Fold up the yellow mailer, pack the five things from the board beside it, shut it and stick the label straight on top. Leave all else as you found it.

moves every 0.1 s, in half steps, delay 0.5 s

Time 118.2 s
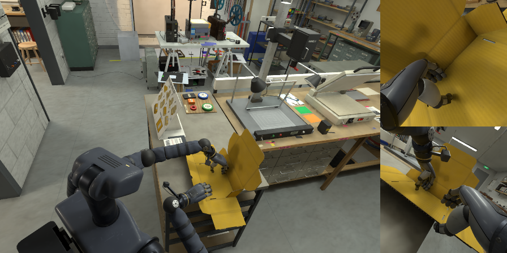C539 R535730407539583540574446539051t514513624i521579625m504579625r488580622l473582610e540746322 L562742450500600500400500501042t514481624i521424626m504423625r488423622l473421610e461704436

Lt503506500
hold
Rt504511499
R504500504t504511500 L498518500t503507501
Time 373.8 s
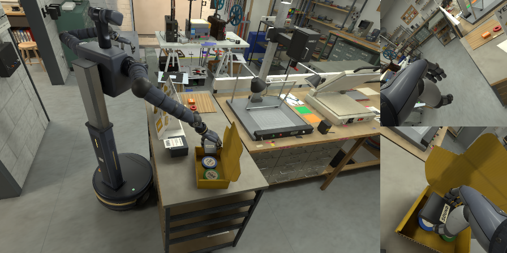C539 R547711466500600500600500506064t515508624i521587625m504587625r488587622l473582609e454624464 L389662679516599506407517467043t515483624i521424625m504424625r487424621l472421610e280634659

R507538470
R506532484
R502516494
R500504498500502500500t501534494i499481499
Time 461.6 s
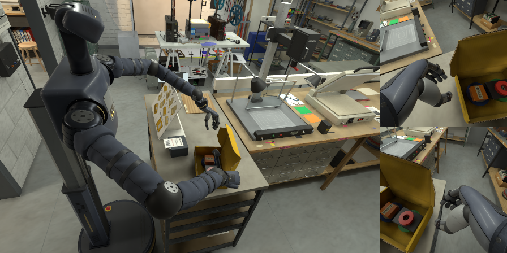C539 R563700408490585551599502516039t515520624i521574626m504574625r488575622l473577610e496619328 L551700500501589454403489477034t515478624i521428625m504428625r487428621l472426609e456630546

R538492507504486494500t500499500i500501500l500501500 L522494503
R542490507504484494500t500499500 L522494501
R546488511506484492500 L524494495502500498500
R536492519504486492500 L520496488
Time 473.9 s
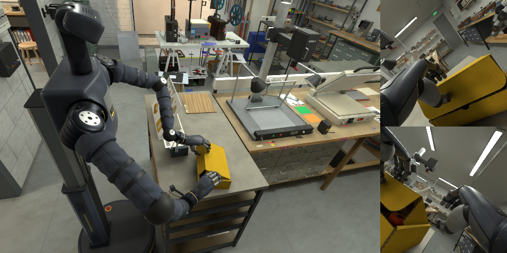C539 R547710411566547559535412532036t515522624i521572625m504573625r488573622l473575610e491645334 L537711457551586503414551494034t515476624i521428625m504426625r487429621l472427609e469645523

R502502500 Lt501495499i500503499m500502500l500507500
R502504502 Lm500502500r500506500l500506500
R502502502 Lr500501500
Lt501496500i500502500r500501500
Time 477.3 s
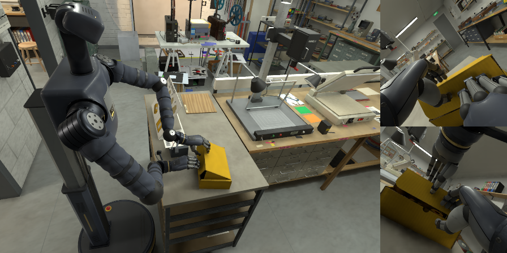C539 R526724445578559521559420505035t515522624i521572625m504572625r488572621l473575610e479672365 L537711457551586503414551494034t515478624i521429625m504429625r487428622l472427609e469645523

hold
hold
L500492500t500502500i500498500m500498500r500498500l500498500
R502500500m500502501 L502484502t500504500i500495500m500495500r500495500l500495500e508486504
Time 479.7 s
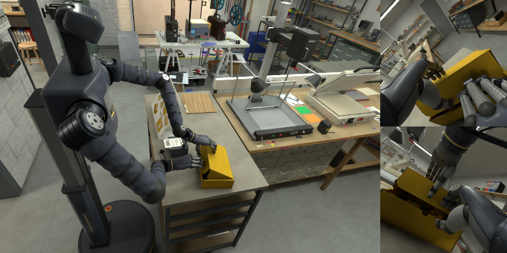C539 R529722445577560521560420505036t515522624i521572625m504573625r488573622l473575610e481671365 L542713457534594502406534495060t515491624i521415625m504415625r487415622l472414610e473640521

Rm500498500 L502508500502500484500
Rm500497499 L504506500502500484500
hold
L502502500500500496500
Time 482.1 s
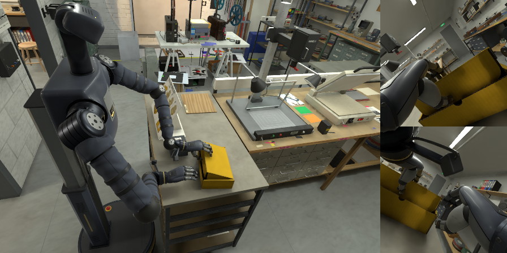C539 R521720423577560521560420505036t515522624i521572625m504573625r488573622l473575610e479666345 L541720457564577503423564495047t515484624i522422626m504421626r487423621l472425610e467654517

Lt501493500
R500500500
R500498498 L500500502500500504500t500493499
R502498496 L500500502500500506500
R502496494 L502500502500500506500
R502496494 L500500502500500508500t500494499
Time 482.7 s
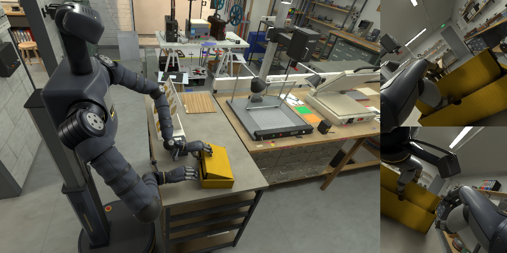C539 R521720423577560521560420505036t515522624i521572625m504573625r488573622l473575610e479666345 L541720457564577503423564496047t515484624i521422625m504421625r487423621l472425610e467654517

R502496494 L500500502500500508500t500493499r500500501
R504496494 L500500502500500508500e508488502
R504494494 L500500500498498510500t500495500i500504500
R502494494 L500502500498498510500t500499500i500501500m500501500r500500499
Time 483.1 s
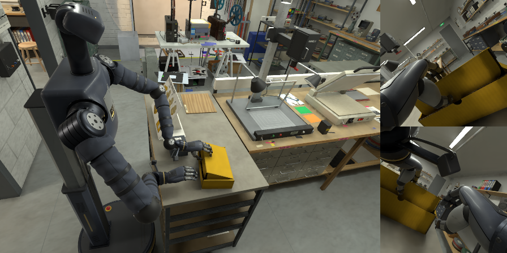C539 R521719422577560521560420505036t515522624i521572625m504573625r488573622l473575610e479666345 L541720457561579503421561496047t515484624i521422625m504421625r487423621l472425610e467653518

R502496494 L500502500498500510500t500501500i500499500m500499500
R502496494 L500502500500500508500t500499500i499500500m500499500
R502496492 L498502500500500508500t500499500i499500500l500499500
R502496492 L498502500500500510500i500501500
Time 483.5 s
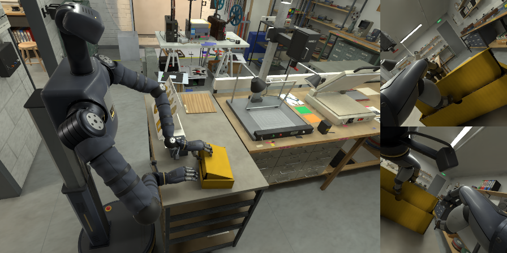C539 R522718421577560521560420505036t515522624i521572625m504573625r488573622l473575610e479665343 L541719457557582503418557496047t515484624i521421625m504421625r487423622l472425610e468651518

R502496494 L498502500498500510500t500501500i501500500r500499500l500498500
R502494494 L496504500498500510500
R502494494 L496504500500500510500t500503500i500499500m500499500r500497500l500498500
R502496492 L496504500500500510500t500502500m500499500r500498500l500498500
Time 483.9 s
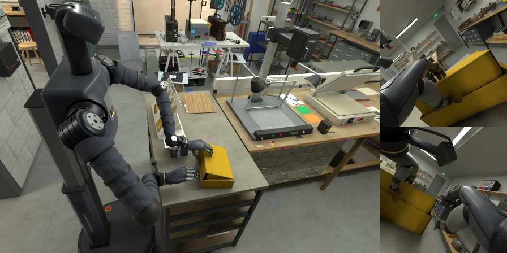C539 R522717419577560521560420505036t515522624i521572625m504573625r488573622l473575610e479664341 L540720457551586503414551495050t515485624i521420625m504419625r487423621l472424610e469649519

R504496492 L496506500498500510500t500503500i499498500m500498500r500497500l500497500
R504494494 L494506500498500510500
R502494494 L494506500500500510500t500505500i500496500m500497500r500494500l500494500
R502496494 L494508500500500510500i500496500m500497500l500492500
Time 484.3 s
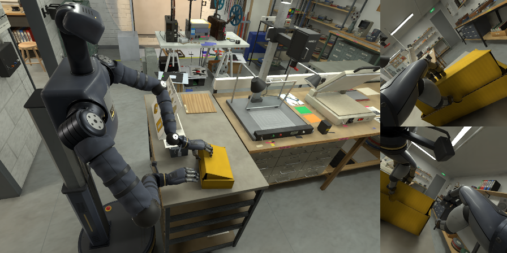C539 R522716418577560521560420505036t515522624i521572625m504573625r488573622l473575610e479663340 L540720457546589503411546495052t514486624i521418625m504418625r487422621l472423610e469648520

R502494494 L492510500498500510500t501505500i500495500m500496500r500495500l500492499
R502494492 L490512500498500510500t501505500i500494500m499495500r500495500l500495499e504492500
R502496492 L492514500500500508500t500505500i500494500m499495500r500495501l500496499
R502498494 L494514500500500506500t500504500i500495500m499495501r501495500l500495498
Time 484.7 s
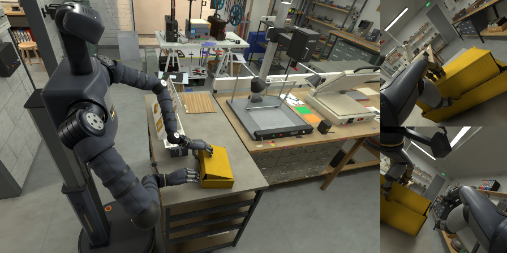C539 R523715416577560521560420505036t515522624i521572625m504573625r488573622l473575610e479662338 L539720457540592502409540495059t514489625i521415625m504414625r487418621l472419610e470647520

R504498496 L494514500500500506500t500504500i500495500m500496501r501496500l500495498
R504498496 L494512500i500497500
L496510500i500499500r500499500
R502500498 Li500501500m500502500
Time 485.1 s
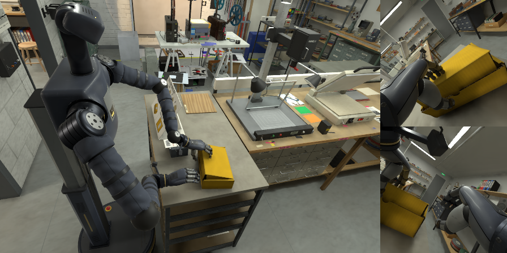C539 R523714414577560521560420505036t515522624i521572625m504573625r488573622l473575610e479661336 L536722457534594502406534495072t515495625i521408625m504407625r487411621l473411609e470645520

Li500502500m500503500
Li500503500m500504500
Lm500504500
Li500503501m500505501
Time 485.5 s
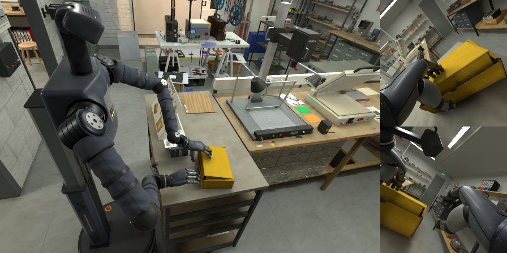C539 R524714413577560521560420505036t515522624i521572625m504573625r488573622l473575610e479660336 L535724457532595502405532495083t515499625i521402625m504401625r488406621l473407608e470646520

L498504498i500504501m500505501
L498506498m500506501
L498508500i500504500m500506500
L498508500
L496508500m500505500
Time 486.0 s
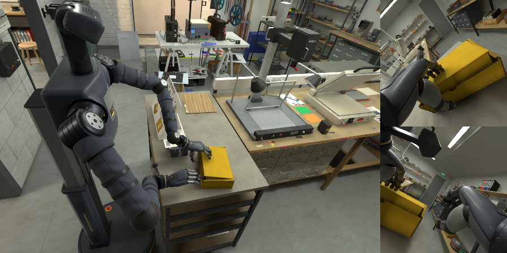C539 R524714413577560521560420505036t515522624i521572625m504573625r488573622l473575610e479660335 L535724457532595502405532495082t515500625i521403625m504402625r488406621l473407608e470646520

L496510500
L498510500500500502500
L498510500i500500501
L498510500i500499500
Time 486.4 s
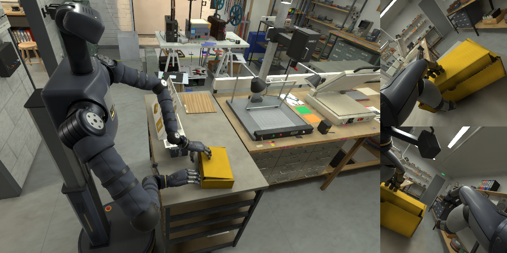C539 R524714413577560521560420505036t515522624i521572625m504573625r488573622l473575610e479660335 L535725457532595502405532495079t515500625i521406625m504404625r488406621l473407608e470647520

L500510500m501504500
L500508500
L500508500
Lm500502500
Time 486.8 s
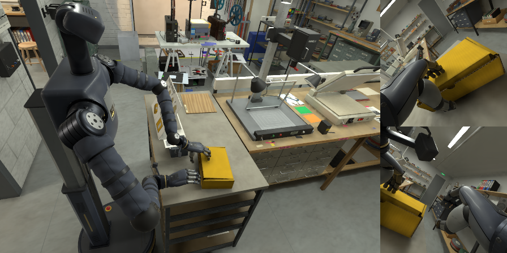C539 R524714413577560521560420505036t515522624i521572625m504573625r488573622l473575610e479660335 L535727457531595502405531495078t515500625i521407625m504405625r488406621l473407608e469648519

L500504498
hold
hold
L500498500m500501500
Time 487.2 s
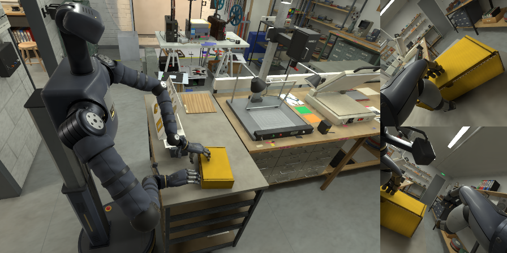C539 R524714413577560521560420505036t515522624i521572625m504573625r488573622l473575610e479660335 L535728457531595502405531495078t515500625i521406625m504407625r488406621l473406608e469649519

L498492500
L498484500
L496480502e504484510
L494478504m500499500
L492478504
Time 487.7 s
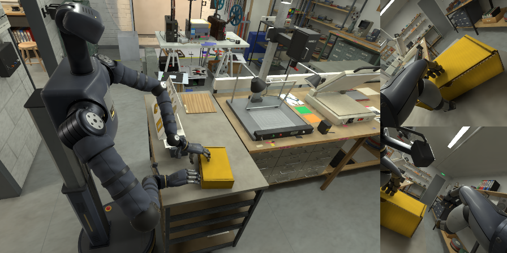C539 R524714413577560521560420505036t515522624i521572625m504573625r488573622l473575610e479660335 L534729457531595502405531495078t515500625i521406625m504407625r488406621l473406608e469649519

L488480504
L486482504
L484482504
L486482504
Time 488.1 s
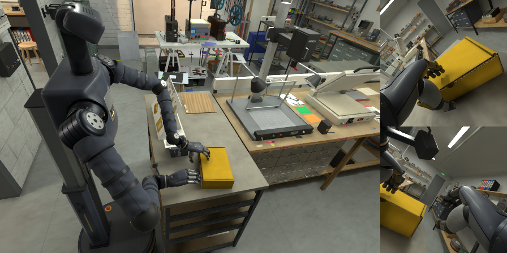C539 R524714413577560521560420505036t515522624i521572625m504573625r488573622l473575610e479660335 L534725457531595502405531495078t515500625i521406625m504407625r488406621l473406608e469647521

L490486504
L492492502
hold
hold
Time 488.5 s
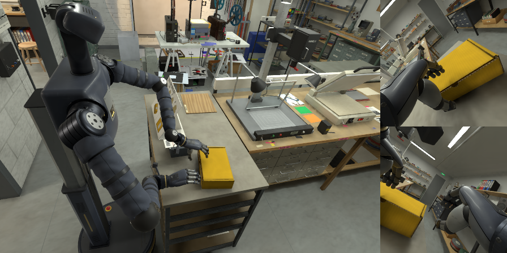C539 R524714413577560521560420505036t515522624i521572625m504573625r488573622l473575610e479660335 L531721458531595502405531495078t515500625i521406625m504407625r488406621l473406608e468645524

L500500500
hold
L498500500i500501500r500501500l500499500
L486498502500500496500t500495500i500504500m500502500
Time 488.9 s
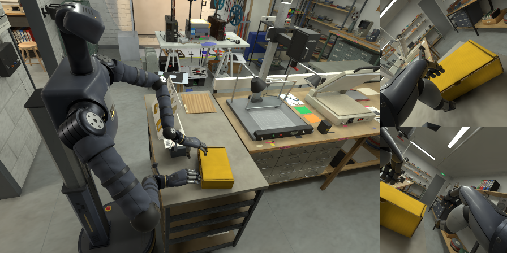C539 R524714413577560521560420505036t515522624i521572625m504573625r488573622l473575610e479660335 L529719459531595502405531495078t515500625i521406625m504407625r488406621l473406608e468644525

L472494507500500490500t500497500i500503500m500503500r500502500l500501500e490504512
L458492511502500484500t500496500i500503500m500502500
L450490513502498480500t500490500i500506500m500504500r500504500l500503501
L440492515501498478500t500498500i500502500m500501500
L432492516501498476500t500492500i500506500m500504500r500504500l500504501e468522517
L432494518501498474500t500500499i500502500m500501500
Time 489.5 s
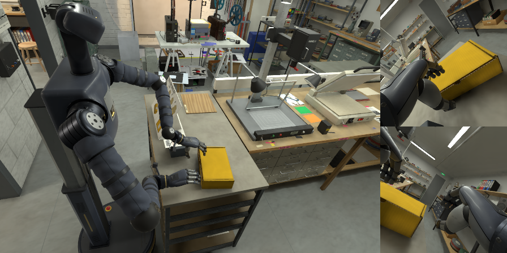C539 R524714413577560521560420505036t515522624i521572625m504573625r488573622l473575610e479660335 L526718459534594502406534495073t515497625i521409625m504408625r488407621l473406607e467645527

L434496520501498474500t500494500i500504500m500502500r500504500l500504501
L434500520503498474500t500501500i500501500m500503500
L434502522503496472500t500496500i500503500m500502500r500505500l500504500e446546509
L435508524503496470500t500490499i500506500m500503500e428556510
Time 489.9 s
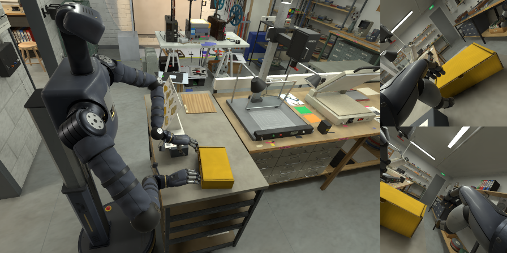C539 R524713413577560521560420505036t515522624i521572625m504573625r488573622l473575610e479660335 L514716463549587504413549494063t515491625i521414625m504411625r488412621l473410609e460649531

L435514526503496468500t500497500i500504500m500505500r500505500l500504500e418556508
L437518527503494468500e416552502
L439522527505494468500t500501500i500503500m500505500r500505500l500505500e418548494
L441526527505494468500t500499500m500505500e420544488
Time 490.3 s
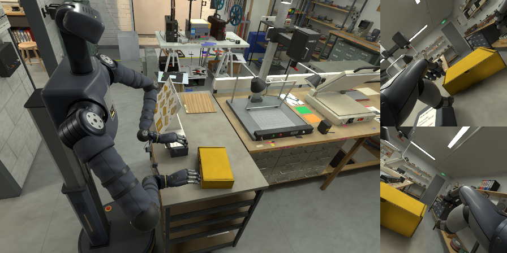C539 R524714413577560521560420505036t515522624i521572625m504573625r488573622l473575610e479660335 L501715467565576506425565494057t515488624i521417625m504414625r488416621l473415609e451656533

L445528529505492466500t500497500i500505500m500505500r500505500l500504500e424542482
L449532533505490468500t500497500m500505500l500503500e427540476
L455534533505490470500t500497500i500502500m500501500r500505500l500505500e433536470
L461532533505490472500t501490498i500505499m500502499e445532465
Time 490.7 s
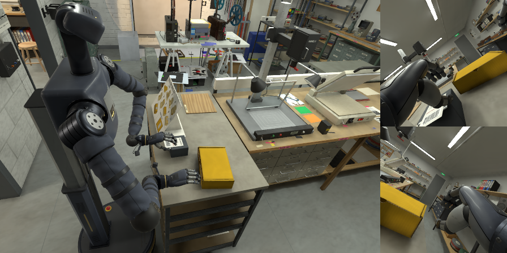C539 R524713413577560521560420505036t515522624i521572625m504573625r488573622l473575610e479660335 L488717473581558511442581493048t515484624i521422625m504420625r488421621l473419609e434667534

L467530531505492474500t500496500i500504500m500505500r500503500l500504500e455528463
L475526525504492480500t500498500m500504500e463522465
L482522518502494486500t499501501m500504501e471518471
L490512510t500496500i500502500m499500500
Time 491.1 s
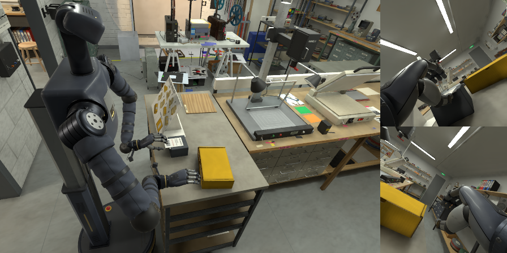C539 R524714413577560521560420505036t515522624i521572625m504573625r488573622l473575610e479660335 L477723480591537518464593493039t515480624i521427625m504425625r488427621l473425609e418676529

Lt500500501i500501500m500501500
L500500500500498500500t500501500
Li500499500m500501500
hold
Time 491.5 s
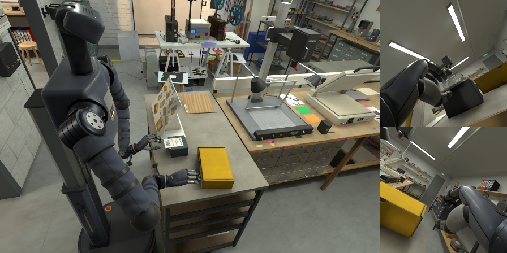C539 R524714413577560521560420505036t515522624i521572625m504573625r488573622l473575610e479660335 L471728486595521524479598495031t515476624i521430625m504429625r488430621l473428609e410681522

Lr500501500
L504500500
L510500502e492500498
L516498504t500494499i500503500m500501500
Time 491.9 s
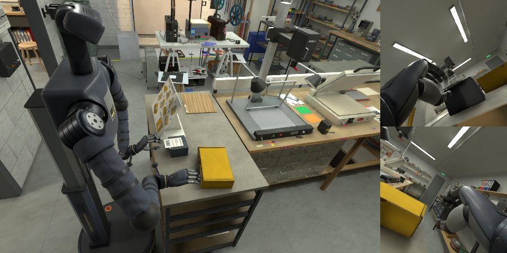C539 R524714413577560521560420505036t515522624i521572625m504573625r488573622l473575610e479660335 L471729486595521525480598494030t515476624i521431625m504431625r488430621l473428609e409682521

L518498506t500498500i500502500m500502500r499501500l500501500e494500500
L520498504t501492498i500504499m500502499
L520500504t500500501i500501500m500502500r500502500l500503500e496500498
L520500504t500495499i500503500r500502500
L518500506t499501501i500501501m500502501r500503500l500503500e498500500
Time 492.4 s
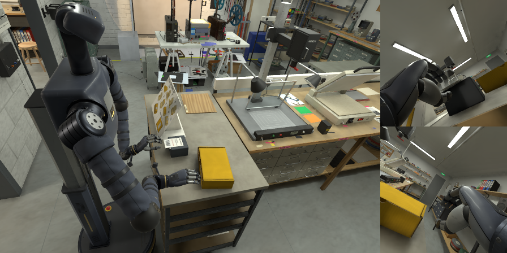C539 R524714413577560521560420505036t515522624i521572625m504573625r488573622l473575610e479660335 L473729486595521525480598494028t515475624i521431625m504431625r488431621l473428609e408682521

L520498506t500495499i500503500m500502500r500503500
L518500506t501485496i500508498m500505499r500503500l500502500
L516500504t500499500i500502500m500501500
L510500502t501493498i500505499m500503499
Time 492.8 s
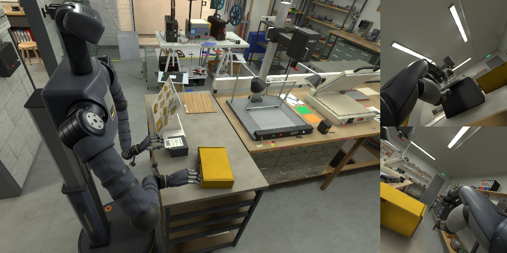C539 R524714413577560521560420505036t515522624i521572625m504573625r488573622l473575610e479660335 L477729487595521525480598494021t515471624i521434625m504433625r487433621l473431609e408682520

Lt499509503i500496501m500500501
L502500500
L500498500i500496501
hold
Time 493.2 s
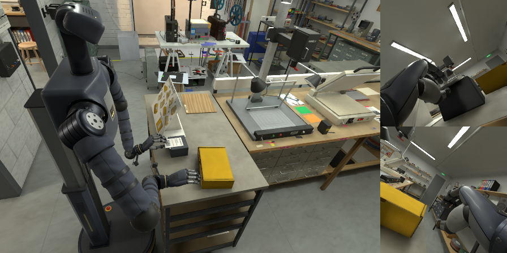C539 R524714413577560521560420505036t515522624i521572625m504573625r488573622l473575610e479660335 L481728488595521525480598494007t516461622i521440624m504437625r487436621l473433609e409682520

hold
L502502500t500497500i500503500m500503500r500503500l500504500
L504502500t501492498i500504499m500503499r500506500l500507500
Lt500496500i500503500m500504500r500502500l500503500
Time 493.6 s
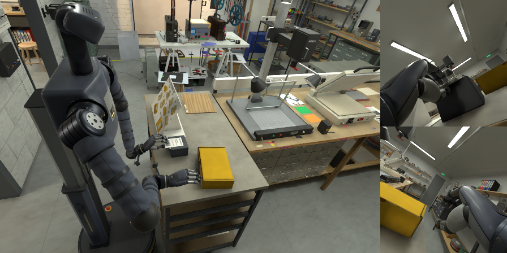C539 R524714413577560521560420505036t515522624i521572625m504573625r488573622l473575610e479660335 L482728488595521525480598494016t515468624i521437625m504437626r487436621l473433609e409682520

Lt500496500i500505500m500506500r500505500l500505500
Lr500505500l500505500
Lt500496500i500505500m500506499l500505500
Lt500496500i500505500m500506499r500505500l500505500
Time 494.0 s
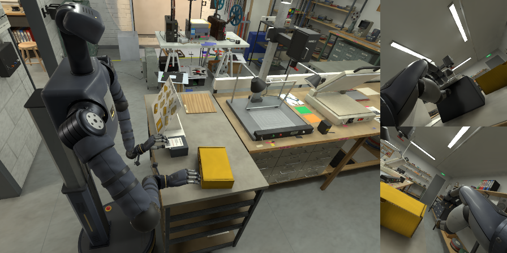C539 R524714413577560521560420505036t515522624i521572625m504573625r488573622l473575610e479660335 L482729488595521525480598494012t515466624i521439625m504439626r487439621l473437609e409682520

Lt500496500i500505500m500501499r500504500l500504500
Lt500496500i500502499m500502499r500504500l500504500
Lt502486494i499508496m501505497r501503499l500504500
Lt504472486i499516493m501509496r501505498
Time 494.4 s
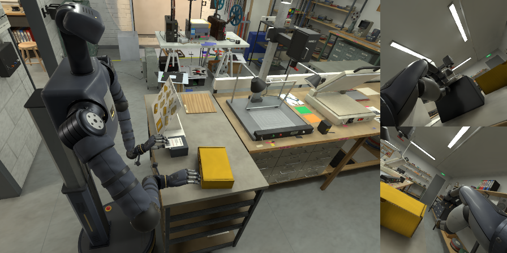C539 R524714413577560521560420505036t515522624i521572625m504573625r488573622l473575610e479660335 L482728488595521525480598494004t515463624i521443625m504444626r487444621l473443609e410682520

R500500500 Lt505464479i498520490m501512494r501507497
Lt505466480
Li496520490
Lt504467481
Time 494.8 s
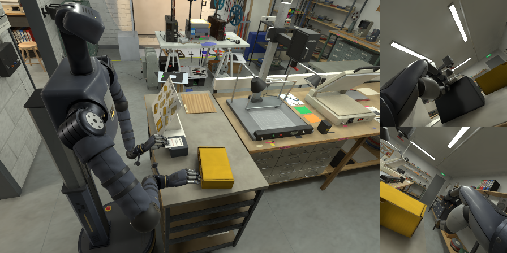C539 R524714413577560521560420505036t515522624i521572625m504573625r488573622l473575610e479660335 L482728488595521525480598495000t515459625i521446625m504446625r487447622l472448610e409682520

hold
Lr502507497
hold
L498500500
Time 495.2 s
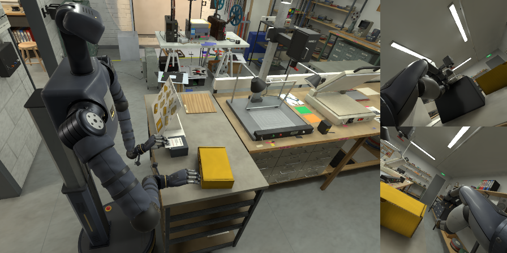C539 R524714413577560521560420505036t515522624i521572625m504573625r488573622l473575610e479660335 L482728489595520525480598495000t516457623i523448625m504447625r487448622l472450609e410682520

L496498498
L494496498
L492496498
L492496496
L490494496r500506497l501502499
L494494498
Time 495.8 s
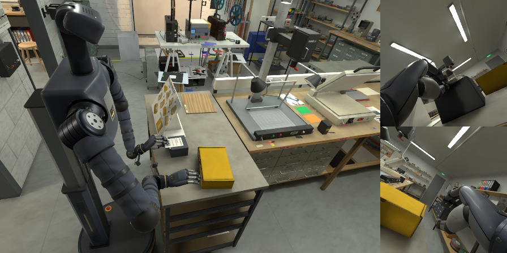C539 R524714413577560521560420505036t515522624i521572625m504573625r488573622l473575610e479660335 L482728489595520525480598495000t516457623i522448625m504447625r488448622l472450609e409682521

L496496500
L496496500
L496494500
L494494500
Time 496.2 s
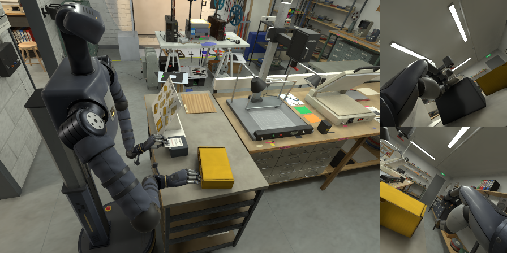C539 R524714413577560521560420505036t515522624i521572625m504573625r488573622l473575610e479660335 L481727488595521525480598495000t516457623i522448625m504447625r488449622l473450609e409681522

L492494498
L492496498e486500500
L496496498m501512494r501502500
Le486500498
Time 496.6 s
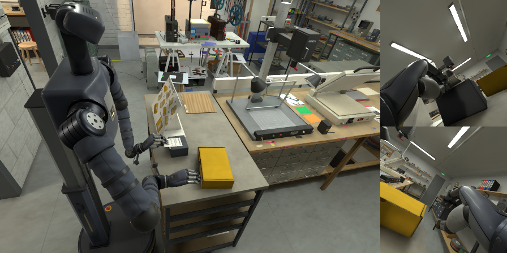C539 R524714413577560521560420505036t515522624i521572625m504573625r488573622l473575610e479660335 L481726488595521525480598495000t516457623i522447625m504447625r487451620l473452609e408681523

L500498500
Lt504469482r500501499
hold
hold
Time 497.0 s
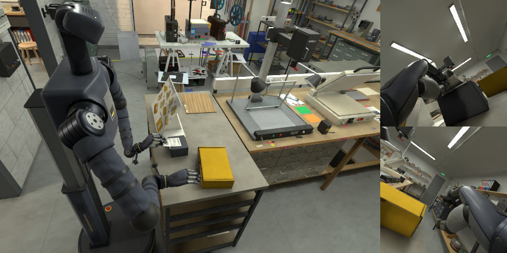C539 R524714413577560521560420505036t515522624i521572625m504573625r488573622l473575610e479660335 L479725488595521525480598495000t516456623i522447625m505447625r488454619l473452609e406681523

L502494500
L502486500
L504478500m497513493
L504472500
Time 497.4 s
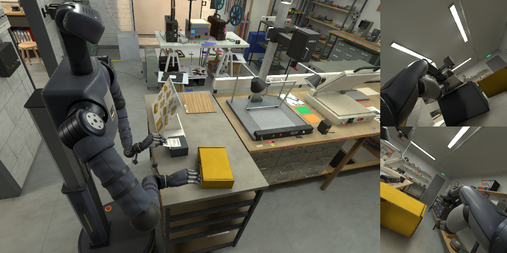C539 R524714413577560521560420505036t515522624i521572625m504573625r488573622l473575610e479660335 L479725488595521525480598494000t516456623i522447625m508447625r488454619l473452609e405681523

L506468500
L508466498
L512466498500502500500
L514470496
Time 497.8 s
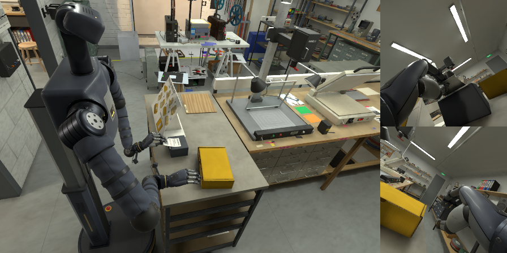C539 R524714413577560521560420505036t515522624i521572625m504573625r488573622l473575610e479660335 L480721488595521525480598494000t515456623i522447625m503447625r488454619l473452609e405680525

L516474496500502500500
L518476492500502500500
L522476491500502500500
L526478491500504500500t505470483i497521489
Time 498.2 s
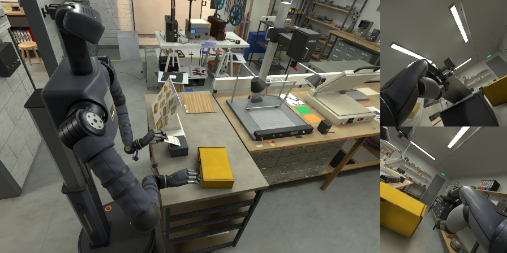C539 R524714413577560521560420505036t515522624i521572625m504573625r488573622l473575610e479660335 L482714487595521524480598495000t515456623i522447625m501448625r488454619l473452609e404677529

L528482491500504502500
L530484489500504502500
L530484487500504502500
L530484487500504500500
